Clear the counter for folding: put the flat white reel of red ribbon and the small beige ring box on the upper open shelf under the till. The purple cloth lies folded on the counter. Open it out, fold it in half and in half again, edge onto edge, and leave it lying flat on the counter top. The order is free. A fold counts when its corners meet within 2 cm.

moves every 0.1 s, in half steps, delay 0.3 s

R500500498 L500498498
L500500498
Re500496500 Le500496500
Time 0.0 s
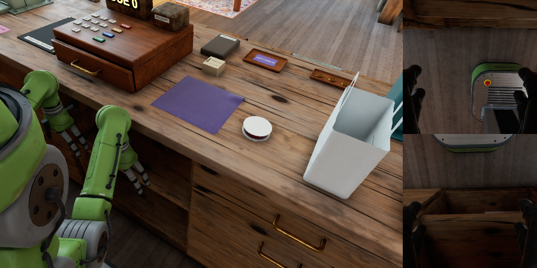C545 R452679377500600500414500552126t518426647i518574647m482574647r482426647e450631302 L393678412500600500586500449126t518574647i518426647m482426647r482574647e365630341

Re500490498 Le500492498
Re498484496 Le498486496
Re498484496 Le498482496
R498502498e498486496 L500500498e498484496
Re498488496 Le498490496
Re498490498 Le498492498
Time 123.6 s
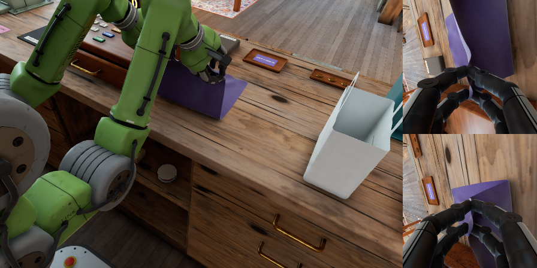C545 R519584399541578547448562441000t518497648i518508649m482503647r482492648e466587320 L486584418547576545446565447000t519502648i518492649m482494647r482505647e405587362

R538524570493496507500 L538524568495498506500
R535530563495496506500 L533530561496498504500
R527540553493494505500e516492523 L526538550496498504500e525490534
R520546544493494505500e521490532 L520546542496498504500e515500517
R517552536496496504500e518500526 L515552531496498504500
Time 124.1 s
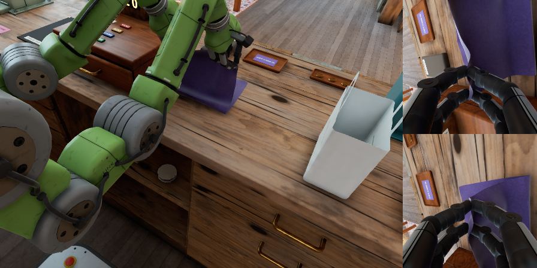C545 R530589418533585541446553434000t518497648i518508649m482503647r482492648e476577336 L497589438541582541442558442000t519502648i518492649m482494647r482505647e416577374

R514552527496496502500 L512552525496498504500
R508554519498496502500 L509552517
R505552514498498502500 L505552510500500502500
R503546508 L503544506498500502500
R501532506500498502500 L502532504
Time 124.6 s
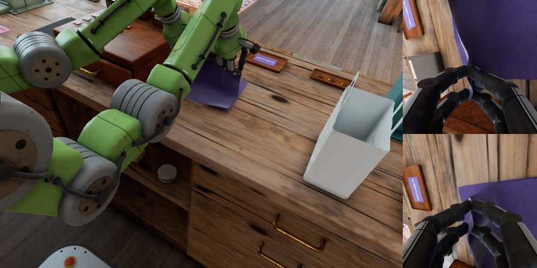C545 R535602428528589537447547429000t518497648i518508649m482503647r482492648e481576342 L501602447537585538441553439000t519502647i518492649m482494647r482505647e419575380

R500518504 L500518502
hold
hold
hold
hold
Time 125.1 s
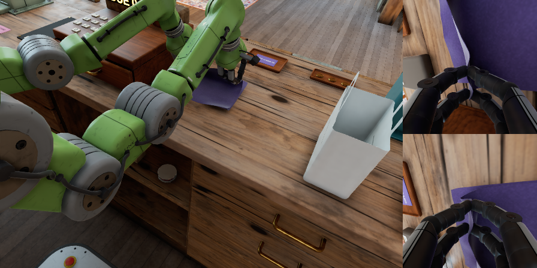C545 R536610429526589536447545428000t518497648i518508649m482503647r482492648e481578343 L502610448536586537441551438000t519502647i518492649m482494647r482505647e420577380

hold
R496498496 L496498498
hold
hold
hold
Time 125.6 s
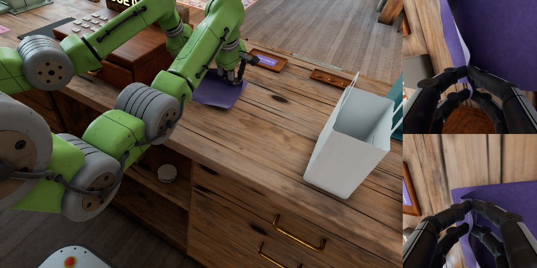C545 R535610429526589537447545428000t518497648i518508649m482503647r482492648e481578343 L502610448536586537441552438000t519502647i518492649m482494647r482505647e419577380

L498498498
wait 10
R498498500
R500498502500500498500t500512493i500480490m500485492r500518491 L498496502t500489494i500520490m500516492r500484492
R501496506t500507496i500487494m500491496r500512495 L500496504t500494496i500513493m500510495r500490495
R501496506502500498500t500495498i500499497m500504499r500500498 L501498506502502500500t500505499i500501497m500498499r500502499
R503498506t500498499i500498498m500501500r500502499 L503498506504502498500t500502499i500503498m500501499r500500499
